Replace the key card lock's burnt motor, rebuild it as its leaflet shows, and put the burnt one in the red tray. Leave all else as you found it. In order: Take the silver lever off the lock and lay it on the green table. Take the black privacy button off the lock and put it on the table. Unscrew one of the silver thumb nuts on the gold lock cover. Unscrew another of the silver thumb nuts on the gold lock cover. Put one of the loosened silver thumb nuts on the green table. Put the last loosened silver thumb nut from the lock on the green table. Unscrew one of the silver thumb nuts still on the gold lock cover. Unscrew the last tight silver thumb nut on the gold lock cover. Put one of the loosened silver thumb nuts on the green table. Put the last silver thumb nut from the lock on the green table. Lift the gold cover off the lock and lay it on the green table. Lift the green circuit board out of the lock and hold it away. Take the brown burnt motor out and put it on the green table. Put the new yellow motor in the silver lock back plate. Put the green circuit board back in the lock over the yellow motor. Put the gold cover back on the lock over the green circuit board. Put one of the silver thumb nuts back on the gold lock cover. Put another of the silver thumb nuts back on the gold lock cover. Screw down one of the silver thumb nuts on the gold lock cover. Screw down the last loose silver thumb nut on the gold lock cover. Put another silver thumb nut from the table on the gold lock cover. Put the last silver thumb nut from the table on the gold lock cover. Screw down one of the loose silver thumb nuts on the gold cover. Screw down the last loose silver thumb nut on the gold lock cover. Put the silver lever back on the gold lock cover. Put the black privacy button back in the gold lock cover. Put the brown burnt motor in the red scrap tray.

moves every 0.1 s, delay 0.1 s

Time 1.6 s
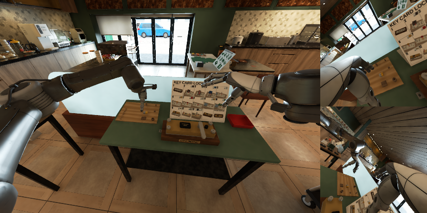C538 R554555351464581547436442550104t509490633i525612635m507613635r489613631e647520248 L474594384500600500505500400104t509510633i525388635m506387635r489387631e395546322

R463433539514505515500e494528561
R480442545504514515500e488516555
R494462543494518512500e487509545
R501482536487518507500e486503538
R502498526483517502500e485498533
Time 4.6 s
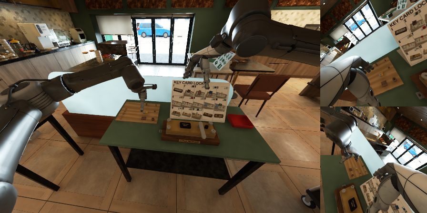C538 R537547360500600500453500588104t509490633i525612635m506613635r489613631e627519299 L474594383500600500505500400104t509510633i525388635m506387635r489387631e395546322

L504500495499500496500
Re499501502 L507500492497500492500e497502499
L510499489495499488500e496500498
L515497486494498485500e495501498
Re500497501 L518495483492497481500e492503496
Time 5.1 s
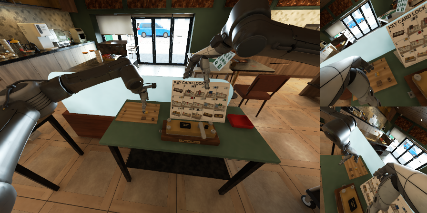C538 R537546360500600500453500588104t509490633i525612635m506613635r489613631e627519299 L478594380511599496505495400104t509510633i525388635m506387635r489387631e394546321

Re499498500 L522491480490496476500e489502494
Re497505503 L524488477488495472500e487505492
L525479476485493469500e487504491
Re498502503 L525471476482490466500e485504491
Re499501502 L524463478479488463500e484505490
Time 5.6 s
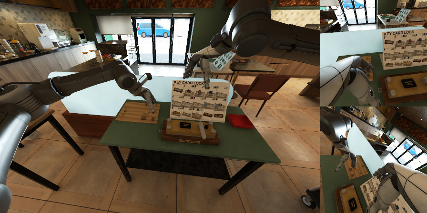C538 R537546360500600500453500588104t509490633i525612635m506613635r489613631e627519299 L492587369553582480507472404104t509510633i525388635m506387635r489387631e388547318

L521455481475486460500e483507489
L515448487471483458500e483508488
L508443494466480457500e483508488
L499443504461478456500e484510488
Re498503503 L489446514456476455500e485513487
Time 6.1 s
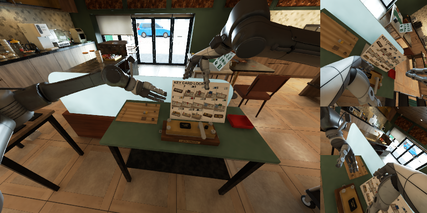C538 R537547360500600500453500588104t509490633i525612635m506613635r489613631e627519299 L504560361597514479496428431104t509510633i525388635m506387635r489387631e379548311

L479453524452475454500e486515488
L469463533449474454500e487515488
L460474540446474455500e488514488
L455484542445474455500e489509490
L453491540446474456500
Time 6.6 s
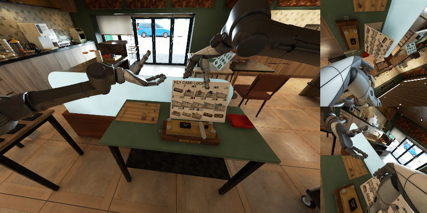C538 R537547360500600500453500588104t509490633i525612635m506613635r489613631e627519300 L491534379572449547444417496104t509510633i525388635m506387635r489387631e371552304

L453495534448475458500
L456495525451476460500
L462496514453477462500e494485494
L468496504456478464500e496483495
L475500494458479467500e497479495
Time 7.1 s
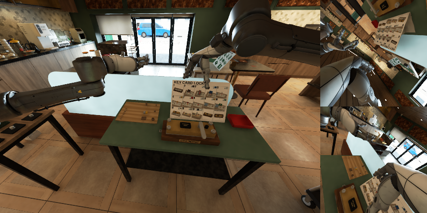C538 R537546360500600500453500588104t509490633i525612635m506613635r489613631e627519300 L465533398509494599401488508104t509510633i525388635m506387635r489387631e367547299

L480502485459479469500e497476494
L484506478461479473500e498476494
L487508472463480476500e499475493
L490510468465480479500e499477493
L491509466467480482500e499479493
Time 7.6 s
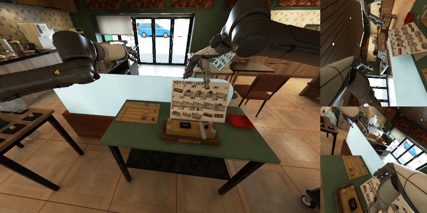C538 R537547360500600500453500588104t509490633i525612635m506613635r489613631e627519300 L453539389490565575413531462104t509510633i525388635m506387635r489387631e365535295

L492508465470481485500e499479492
L493507465473482488500e499481492
L493505467476483490500e500484493
L494503469479485492500e500486494
L495502472482487494500e500488495
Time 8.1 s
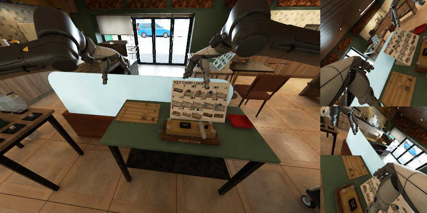C538 R537546360500600500453500588104t509490633i525612635m506613635r489613631e627519300 L449546369495596528442520421104t509510633i525388635m506387635r489387631e363524290

L496501476485488496500
L497501481488490497500
L498500485492493498500
L498500490495496499500
L499499495
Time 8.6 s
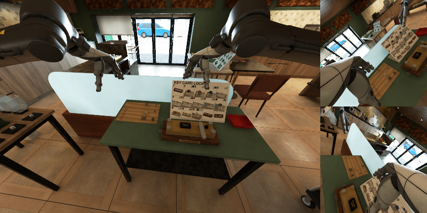C538 R537547360500600500453500588104t509490633i525612635m506613635r489613631e627519300 L447548357500600502461502408104t509510633i525388635m506387635r489387631e363520287

L500499498499500500500
hold
hold
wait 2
L500498498
hold
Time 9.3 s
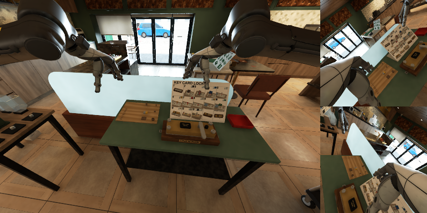C538 R537547360500600500453500588104t509490633i525612635m506613635r489613631e627519300 L447548355500600500462500407104t509510633i525388635m506387635r489387631e363520287

hold
L500499498
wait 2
B500496497
B499484488
B497469477
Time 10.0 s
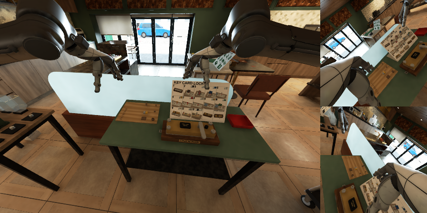C538 R537547360500600500453500588104t509490633i525612635m506613635r489613631e628519300 L447547355500600500462500408104t509510633i525388635m506387635r489387631e363519287

B496456467
B495448462
B495448462
B496455467
B497468476
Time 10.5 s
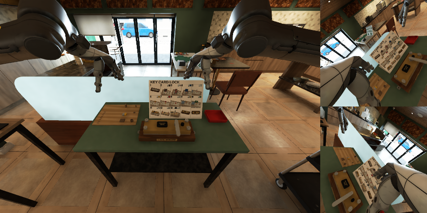C538 R537547360499600500454500589104t509490633i525612635m506613635r489613631e626519299 L447547355499600500462500408104t509510633i525388635m506387635r489387631e361519287

B498485488
hold
hold
hold
hold
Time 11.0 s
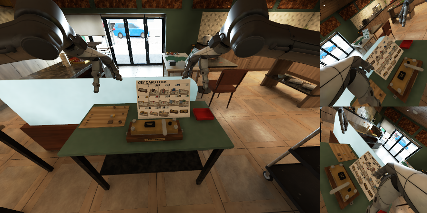C538 R536547360500600500453500588104t509490633i525612635m506613635r489613631e627519301 L446548355500600500462500407104t509510633i525388635m506387635r489387631e363520286

hold
hold
hold
hold
hold
